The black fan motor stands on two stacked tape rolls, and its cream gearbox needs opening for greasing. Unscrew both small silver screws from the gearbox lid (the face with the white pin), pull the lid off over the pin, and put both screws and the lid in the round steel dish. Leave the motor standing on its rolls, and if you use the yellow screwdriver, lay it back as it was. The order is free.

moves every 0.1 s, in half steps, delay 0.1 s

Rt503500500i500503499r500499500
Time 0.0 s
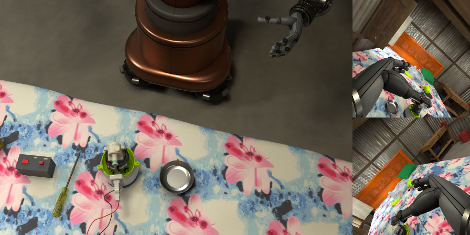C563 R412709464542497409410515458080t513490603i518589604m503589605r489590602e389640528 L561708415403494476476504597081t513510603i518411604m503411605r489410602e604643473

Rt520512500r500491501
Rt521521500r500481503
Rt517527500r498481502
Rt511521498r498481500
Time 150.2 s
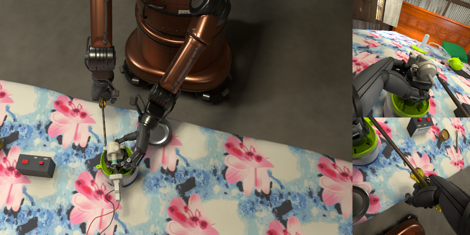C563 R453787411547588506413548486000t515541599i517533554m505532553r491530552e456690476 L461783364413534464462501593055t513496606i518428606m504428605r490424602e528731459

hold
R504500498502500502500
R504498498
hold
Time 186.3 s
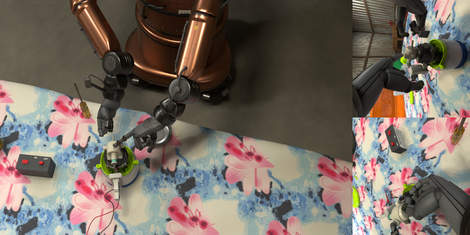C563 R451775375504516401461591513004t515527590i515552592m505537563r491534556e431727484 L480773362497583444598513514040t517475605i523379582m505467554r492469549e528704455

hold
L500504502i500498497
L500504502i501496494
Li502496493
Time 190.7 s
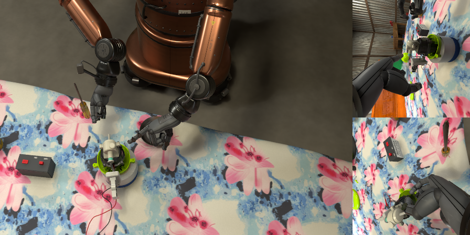C563 R445774385504516401461591513004t515527590i515552592m505537563r491534556e419725490 L490768363496583444598514514040t513476604i522380582m505467554r492469549e535695454

hold
hold
Lt500521500i497531521m500494531r499497530
Lt500532500i496535524m499456551r498465553
Lt500530499i496526518m498444546r498446549
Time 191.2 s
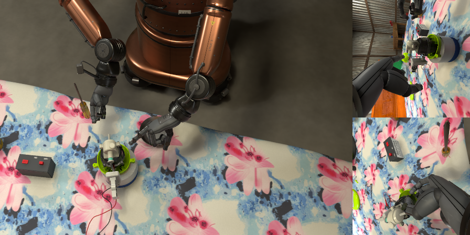C563 R445774385504516401461591513004t515527590i515552592m505537563r491534556e419725490 L490768363496583444598514514042t513485605i521392594m506468570r491472564e535695454

Lm497455522
Lt500508498i499502501m501481502r500472503
Lm501490500r500488498
Lr500492499
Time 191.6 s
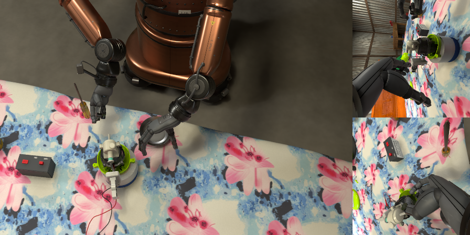C563 R445774385504516401461591513004t515527590i515552592m505537563r491534556e419725490 L490768363496583444598514514081t513509604i518411604m503417606r490417603e535695454

hold
Lm500498499r500496500
L498500502505494510500t500496501i500505501m500505499r500505500
L496504504516484525500r500505500
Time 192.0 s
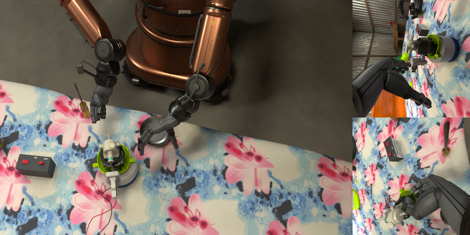C563 R445774385504516401461591513004t515527590i515552592m505537563r491534556e419725490 L490768363496583444598514514081t512511603i518411604m503410605r490410602e535695454

L495510507523478536500t500495501i500505501m500505500
L493512509524478540500t500493501i500503500m500501500r500502500
L493510509524478540500t500498500i500501500m500501500
L493510507526478542500m500501500
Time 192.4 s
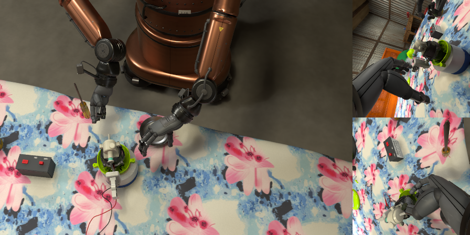C563 R445774385504516401461591513004t515527590i515552592m505537563r491534556e419725490 L488771365480588457587536533074t513503605i517417605m504416605r490416602e539698453

L493512507526478540500
L493512509526476540500
L493512509524476540500t500501500
L493512509524478540500e528526499
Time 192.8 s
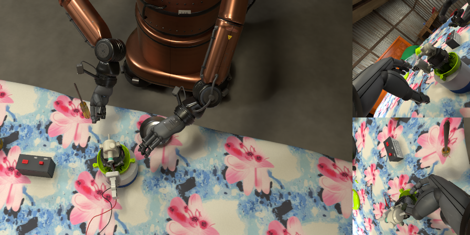C563 R445774385504516401461591513004t515527590i515552592m505537563r491534556e419725490 L486773367460586469565551556075t513504604i517417605m504416605r490416602e544703452

L493512509526478540500e526530498
L493514509526478540500
L493514509524478540500
L493514511524476540500
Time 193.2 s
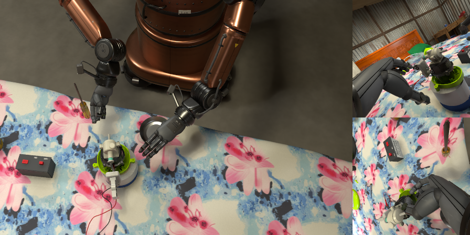C563 R445774385504516401461591513004t515527590i515552592m505537563r491534556e419725490 L484776369439575475537555575076t513505604i517417605m504416605r490416602e549709452

L493514511526476540500
L491514511526478540500
L491514511524478540500
L491514511524476540500
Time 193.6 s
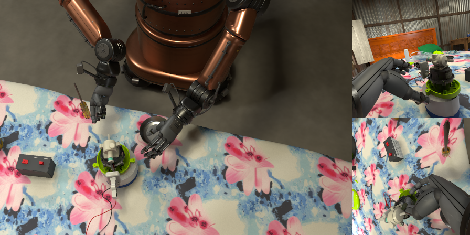C563 R445774385504516401461591513004t515527590i515552592m505537563r491534556e419725490 L481779371423558476507545589076t513505604i517417605m504416605r490416602e552715452

L493516511526476540500
L491516511526478540500
L489514511523478538500
L487514511523478538500
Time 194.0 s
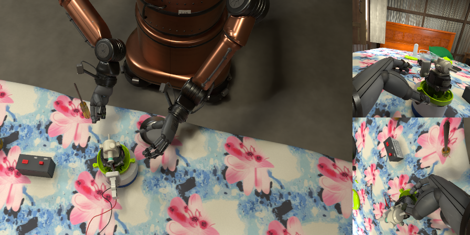C563 R445774385504516401461591513004t515527590i515552592m505537563r491534556e419725490 L479781373412538470479525594076t513505604i517417605m504416605r490416602e553722453

L485516509521480534500
L482516504519482530500
L474516496514486521500
L463516491507494511500
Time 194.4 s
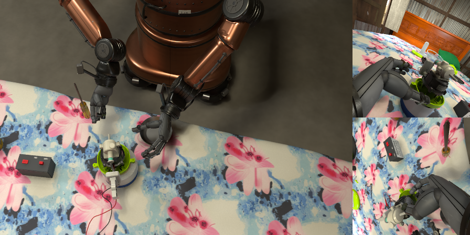C563 R445774385504516401461591513004t515527590i515552592m505537563r491534556e419725490 L475784374410521462461503592076t513505604i517417605m504416605r490416602e551729455

L467512489503498506500
L486506495
hold
hold
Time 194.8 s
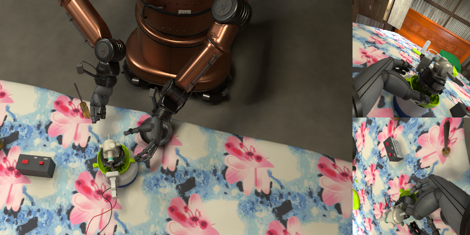C563 R445774385504516401461591513004t515527590i515552592m505537563r491534556e419725490 L470787372410518460460499592076t513505604i517417605m504416605r490416602e544734457

L500500500
L496500498
L481502492500496498500
L467504485500492498500
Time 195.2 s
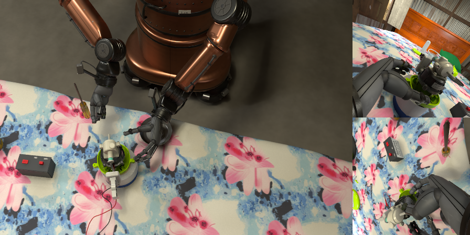C563 R445774385504516401461591513004t515527590i515552592m505537563r491534556e419725490 L470787372410518460459500591076t513505604i517417605m504416605r490416602e543735457

L460506483500492498500
L467506485
L473504486
L479502490500498500500
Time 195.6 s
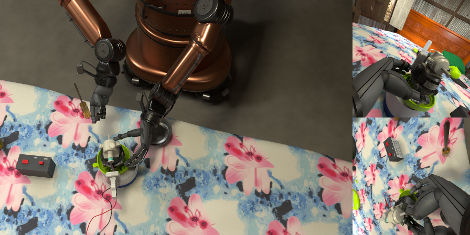C563 R445774385504516401461591513004t515527590i515552592m505537563r491534556e419725490 L462788368412519456455500590076t513505604i517417605m504416605r490416602e531739461

hold
Lr499500500
L500500500
hold
